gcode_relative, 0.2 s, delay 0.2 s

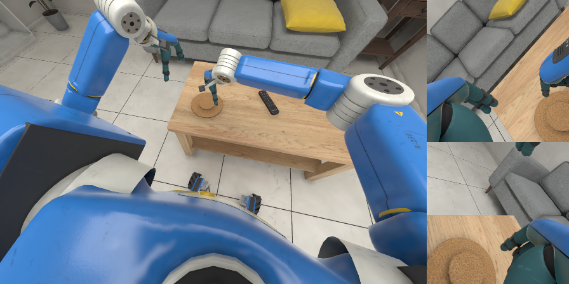R 548 194 157, 2 2 -100, 76 66 2, 72, tips 15 -12 123, 15 106 124, 6 44 74. L 502 316 281, 0 0 -100, -100 0 0, 96, tips 15 12 123, 21 -106 124, 4 -106 125. Camera 111 23 619, 42 15 -90, 34 -94 0

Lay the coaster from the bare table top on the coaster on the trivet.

M2
